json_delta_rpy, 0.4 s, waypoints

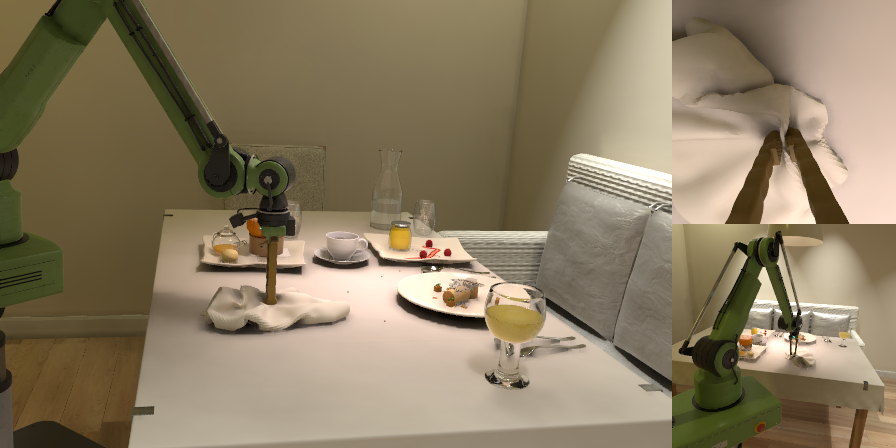R 320 -607 18, 0 -1 -100, 71 71 0, 2. Camera -790 -1472 499, 82 53 -22, 55 -83 6

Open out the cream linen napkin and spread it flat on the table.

{"arm": {"position": {"x": -0.6, "y": -1.6, "z": 25.7}, "grip": 0.05}}
